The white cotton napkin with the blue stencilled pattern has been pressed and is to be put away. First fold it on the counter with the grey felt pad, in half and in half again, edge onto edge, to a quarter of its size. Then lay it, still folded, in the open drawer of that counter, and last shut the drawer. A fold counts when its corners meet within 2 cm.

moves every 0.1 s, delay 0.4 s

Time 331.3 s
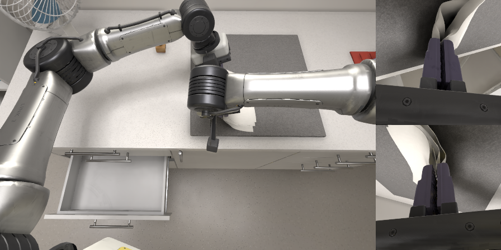C569 R523615305534591523406535500004e582550274 L523615335543589484590456501002e426585319

R484521500 L484521500500500502500
R490513500 L490513500e492501498
L496505500
hold
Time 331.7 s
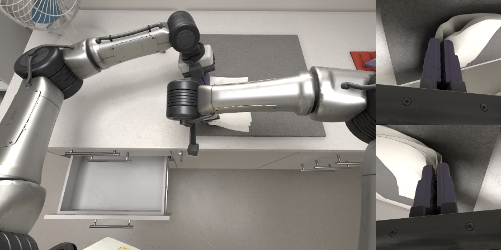C569 R513625305536590523407537500004e572556279 L514625336539591484592461501002e419589317

R501501500
hold
hold
hold
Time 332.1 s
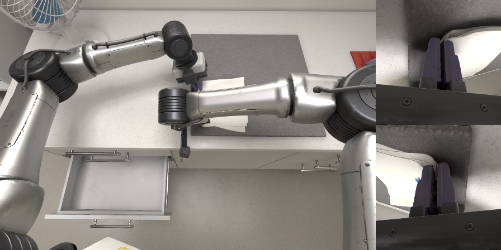C569 R509631306536590523407537500004e568560280 L509631336537591484593462501002e415590316

R500500500500500500526 L500500500500500500528
L500500500
hold
hold
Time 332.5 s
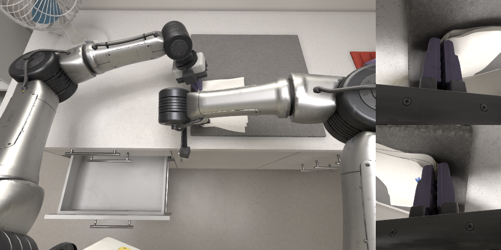C569 R509631306536590523407537499004e568560280 L509631336537591484593462501002e415590316

hold
hold
hold
hold
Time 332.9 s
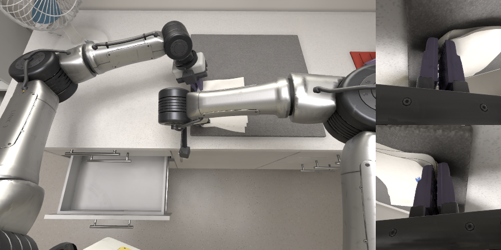C569 R509631305536590523407537499010e567560280 L509631336537591484593462501015e415590316

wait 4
R500499500 L499498500
R497490500 L496490500
R494479500500500501500 L492480501500499501500
R494471501499500506500 L486475502501492507500
R499469500498501512500 L482474502502483514500
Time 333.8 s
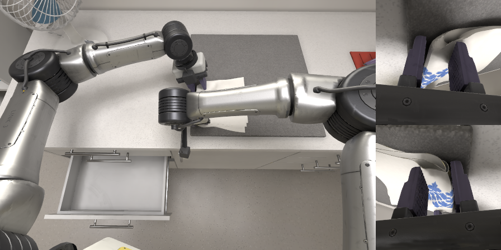C569 R509631306536590523407537499030e567560280 L510631336537591484593462501030e415590316

R504467500498502518500 L480475501503475520500
R508467499497502521500 L478476500503470522500
R513470499497501520500 L477480498502468521500
R519475499497501516500 L479485495501466518500
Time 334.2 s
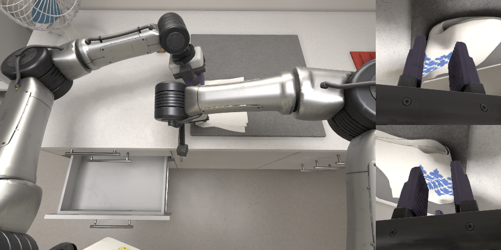C569 R507624306533592522406534499030e568557280 L506624336535593486594466504030e413586317

R528482500498501509500 L485490494500463512500e500487501
R535487499498500503500 L490494494499461505500e498493500
R540491499498500500500 L492496494499460501500e495497499
R542493499498500500500 L492498494500460500500e491498498
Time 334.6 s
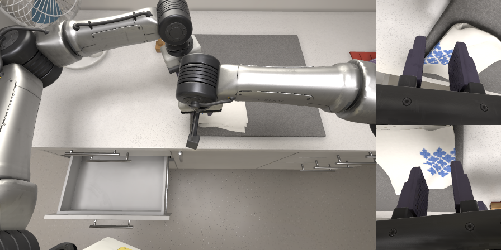C569 R511609305505598518400505501030e588554272 L496614336507600499589494546030e414574318

R543493499498500500500 L493498493500460500500
R543493500498500500500 L493499493500460500500
R543494500e526497475 L493499492500461500500
R543494500498500500500e525496474 L492499492500460500500
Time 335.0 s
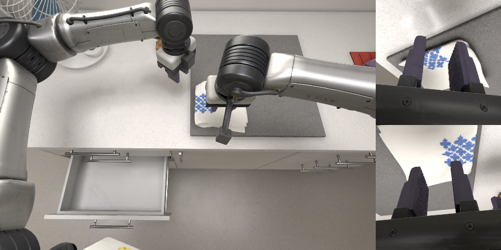C569 R526604305500599515400500501030e602553263 L492611333500600500551500586030e411572318

R543494499 L493499492499460500500
R543493499498501499500 L493499492499460500500
R543493499498501499500 L493499492500460500500
R542493499498500500500 L492500492500460500500
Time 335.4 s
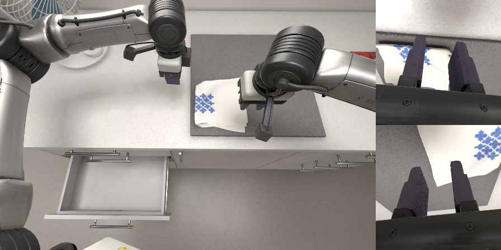C569 R544601305500599513400500501030e613552252 L489610330500600501497499600030e408572317

R542494499 L492500492500460500500e490498497
R540495500499500500500 L493499492500463500500
R526496500 L496499495500476500500
L498500498
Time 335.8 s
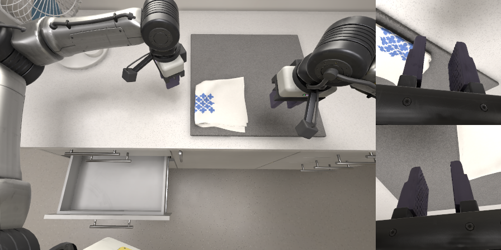C569 R559598304500599511400500502030e620553244 L486610327500600500449500586030e406573316

R500500500
hold
hold
hold
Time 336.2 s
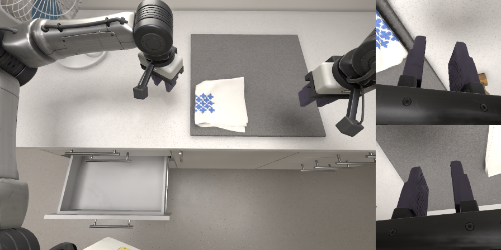C569 R574596304500600509400500501030e625554236 L484610324500600501415500552030e403572315

R523498500498505500500 L516503498500493499522
R546496499497509500500 L532506497499486499500
R561494498497512500500e513500475 L542507495499482498500
R560494498497511500500e511499477 L541508495500482498500
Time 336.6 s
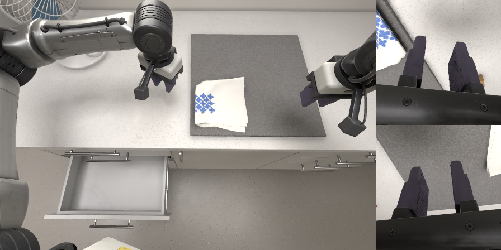C569 R574596304500600509400500501030e626554236 L483610324500600500414500551030e403572315

R557495498497512500500e509500480 L535512496500483498500
R556495497497512500500e507500483 L532517496499483498500
R557494495497513500500e506500485 L529522496499483498500
R553494494497512501500e505500486 L525524497500485498500
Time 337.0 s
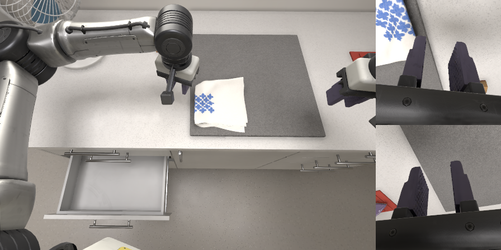C569 R595594303501600505401500516030e630554227 L498613323502600500405502531037e415575319

R533497496499508500500 L514517499500490499500
R512500499
hold
R499500500500500500500 L499500500
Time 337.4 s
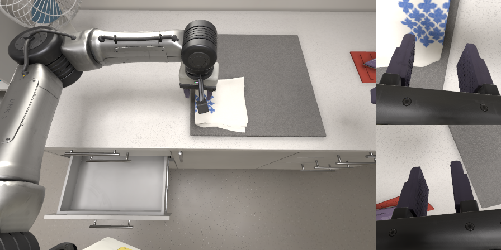C569 R616592302500600501405500531030e632554222 L509620321504600499401504510052e424579320

L500502499
L499511497
L497521495
L497522496
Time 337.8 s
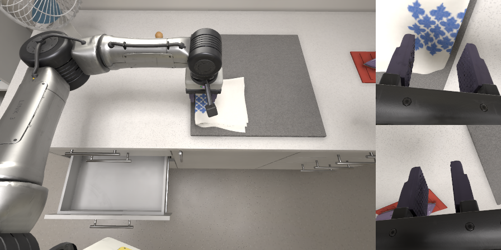C569 R622592301500600500406500535030e633554220 L511623321505600500400505504052e427581320

L499517498
L500514500
R500500501 L500513500
L500508500
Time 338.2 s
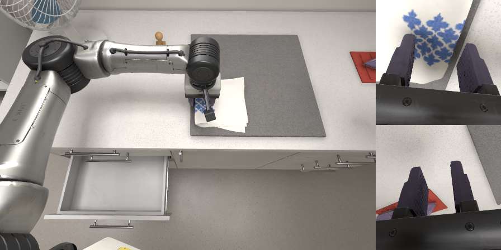C569 R622592301500600500407500536030e633554220 L510628320505600499400505504052e427584319

hold
hold
L503500500500500500460
L506500500500500500460
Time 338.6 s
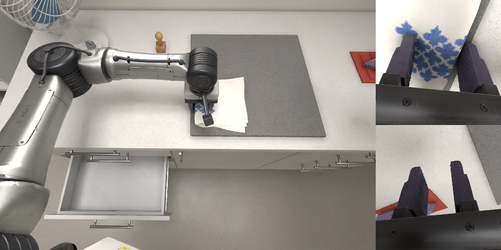C569 R622592301500600500406500535030e633554220 L510634320505600500400505504052e426587318

L508499499500500499460
L508499499
L507500499
L507500500500500500460
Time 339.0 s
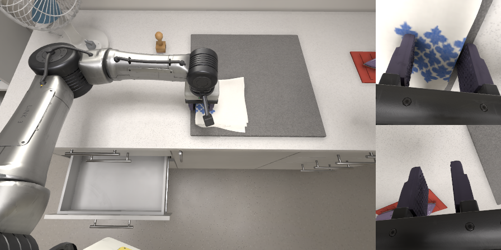C569 R622592301500600500406500535030e633554220 L511634320505600500400505504053e427588318

L508500500500500500463
L507499500
L505500500
hold
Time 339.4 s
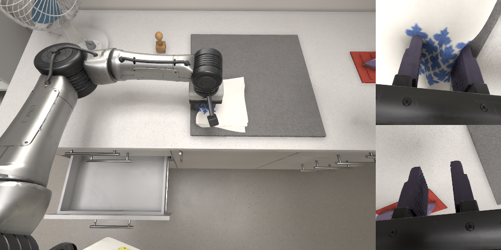C569 R622592301500600500406500535030e633554220 L514634319506600500400506504028e430588319

hold
hold
hold
L502503499500500501518
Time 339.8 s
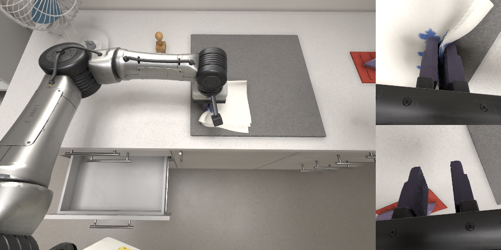C569 R622592301500600500406500535030e633554220 L516633319506600500400506504006e432588319

L504503499
L505503499e504497501
L505503499
hold
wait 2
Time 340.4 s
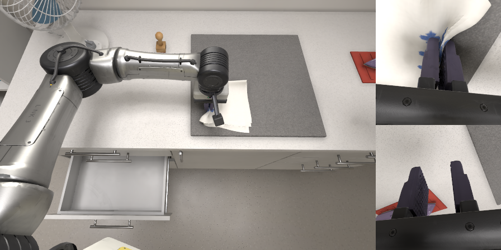C569 R622592301500600500406500535030e633554220 L517633319505600500400505505007e433587319

hold
L502501501500500500512
L503501501
L504501501
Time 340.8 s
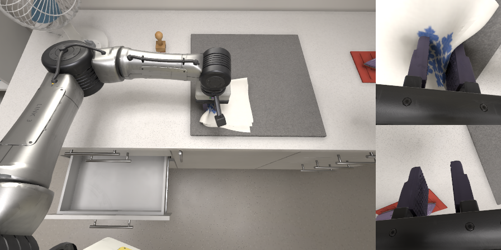C569 R622591301500600500406500535030e633554220 L518633319505600500400505504023e434586319

L503501500
hold
hold
L500500500
hold
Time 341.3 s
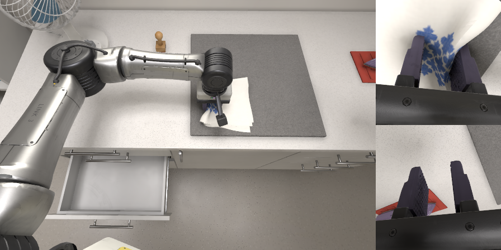C569 R622591301500600500406500535030e633554220 L520634319505600499400505505035e436587319

hold
L500501500
L500502500
hold
L500502500
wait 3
L500502500500500500490
L500502500500500500490
L500502500500500500490
hold
L500502500500500500490
L500502499500500500490
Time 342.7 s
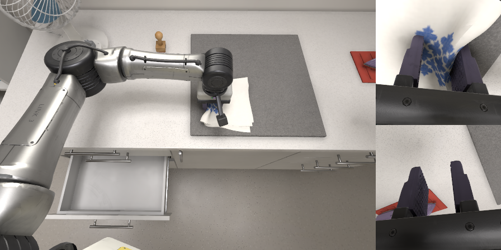C569 R622591301500600500406500535030e633554220 L520634320505600500400505505035e436587319

L500502499500500500490
L500502499500500501491
L500503500500500501493
L501503500500500500494
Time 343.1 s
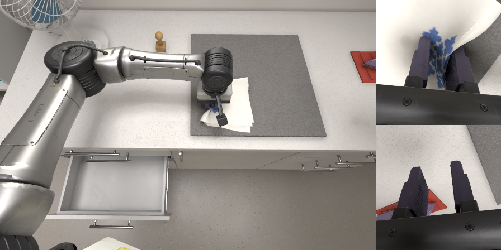C569 R622591301500600500406500535030e633554220 L520634320506600500400506505018e435587319

L501503500500500500495
hold
L502504500500500500500
L505504500500500498500
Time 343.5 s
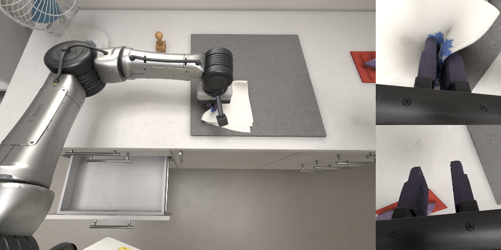C569 R622591301500600500406500535030e633554220 L520633320505600500400505505009e436587319

L508504499500500497500
L510503499500500497500
L510503499
hold
hold
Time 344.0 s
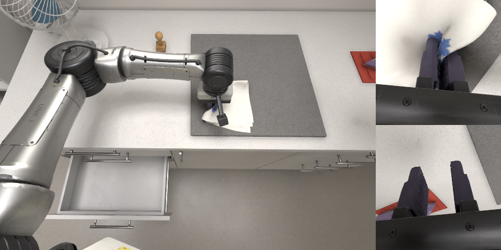C569 R622592301500600500406500535030e633554220 L521633320507600500400507505007e436587319

hold
hold
hold
hold
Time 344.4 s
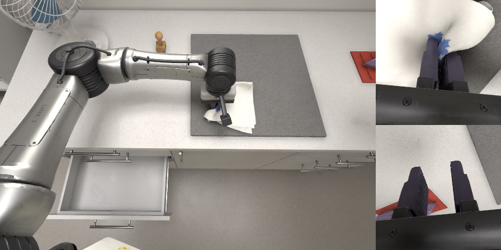C569 R622591301500600500406500535030e633554220 L523633320509600500400509504007e437587319

hold
L501501499499500500522
L501498499
L500498499
L498499499
L496499499
L495497500
L496492500501500502500
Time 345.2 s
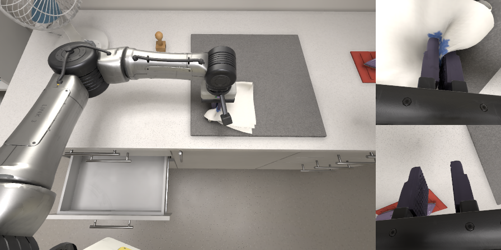C569 R622591301500600500406500535030e633554220 L523632320509600499400509504011e437587319

L497486500501500504500
L499478500500500506500
L501474500500500507500
L502481500
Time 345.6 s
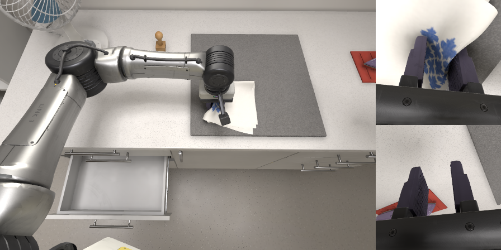C569 R622591301500600500406500535030e633554220 L521631319508600500400508504029e436586319

hold
hold
hold
L514501495507501500472
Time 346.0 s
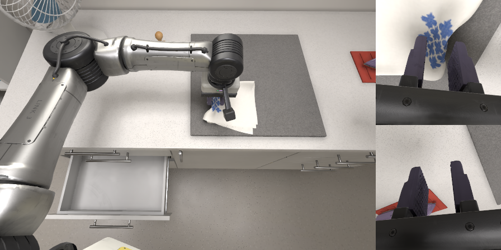C569 R622591301500600500407500535030e633554220 L521623319501600500400501505029e439582320

L529503489514502499500
L538504484518503499500e538493496
L537504485518503499500e539493494
L535504487518503498500e537493493
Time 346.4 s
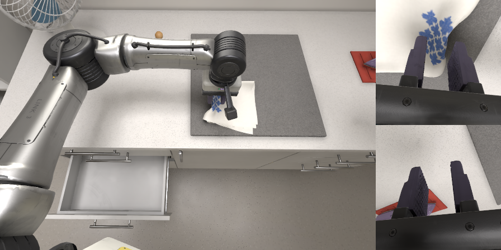C569 R622591301500600500406500535030e633554220 L522622319500600501400500504029e440580320

L533506487516502498500
L527513488511501499500
L520518490
L511518494
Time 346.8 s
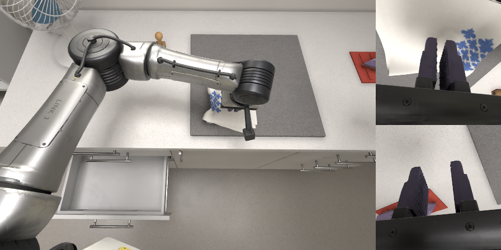C569 R622592301500600500407500535030e633554220 L538625313503596528400500509000e457578317

L503513498
L500507500
hold
hold
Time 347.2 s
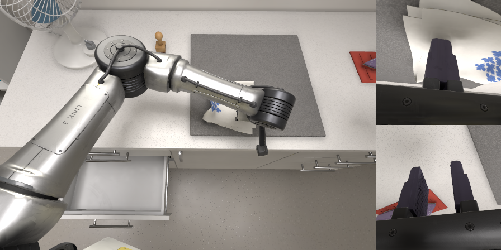C569 R622592301500600500407500535030e633554220 L546630309503593537400500510000e466580315

hold
L500501504
L500501508
L499501510
L499500509
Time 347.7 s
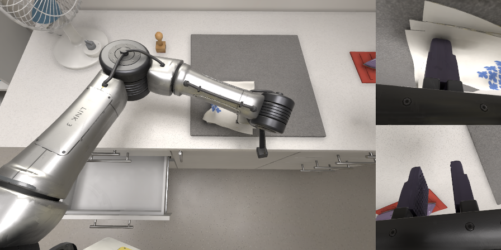C569 R622592301500600500406500535030e633554220 L547632309504593537400500510000e467582314

L499496507
L500492504
L500487498
L500487492
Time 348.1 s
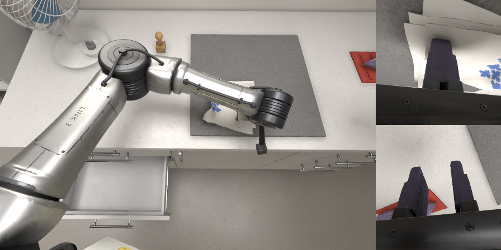C569 R622592301500600500406500535030e633554220 L547632311504593537400500510000e466582314

L500491492
hold
L500499500
hold
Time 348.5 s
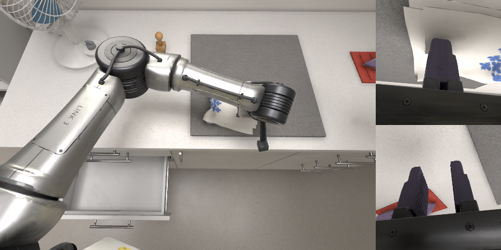C569 R622592301500600500407500535030e633554220 L547628312504593537400500510000e466580314

L501500499501500500500
L502502490506500499500e507496498
L503505482511500499500
L502509482511500499500
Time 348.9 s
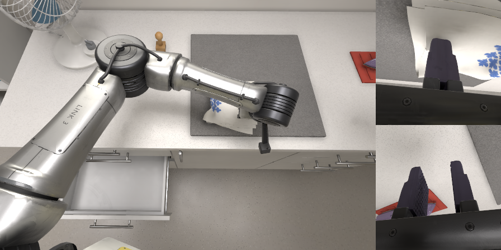C569 R622592301500600500407500535030e633554220 L547627311504593537400500510000e466579314

L501511488507500499500
L500508495
hold
hold
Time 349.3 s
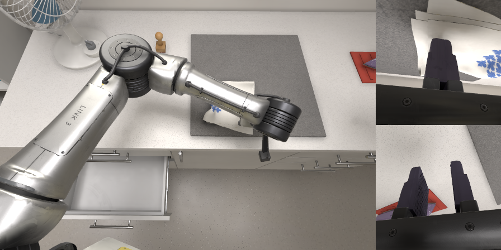C569 R622592301500600500406500535030e633554220 L548628306505588546400500510000e469578314

hold
L500503500
L500505500
L500505500
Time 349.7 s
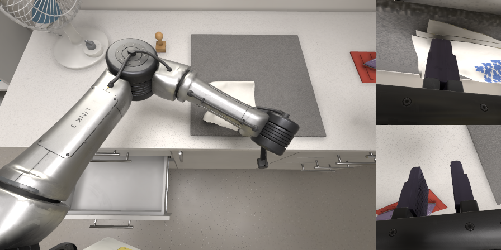C569 R622592301500600500406500535030e633554220 L548631304505586550400500510000e471580313

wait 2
L498502498
L497502495
L496502493
L496502492
